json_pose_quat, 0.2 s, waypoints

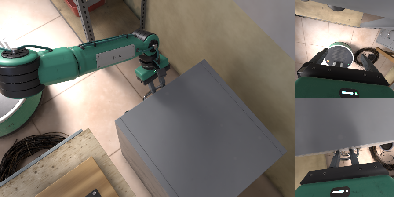R 602 -716 137, 0 -48 -88, -100 0 1, 31. L 500 -27 385, 0 0 -100, 0 -100 0, 110. Camera 307 -957 1035, 25 25 -94, 80 -60 6
{"right": {"position": [0.602, -0.716, 0.137], "rotation": [0.175, 0.687, -0.683, 0.173], "gripper": 0.031}, "left": {"position": [0.500, -0.027, 0.385], "rotation": [0.001, -1.000, 0.000, 0.001], "gripper": 0.110}}

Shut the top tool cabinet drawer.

{"right": {"position": [0.601, -0.705, 0.141], "rotation": [0.172, 0.688, -0.684, 0.173], "gripper": 0.070}, "left": {"rotation": [0.000, -1.000, 0.000, 0.001]}}
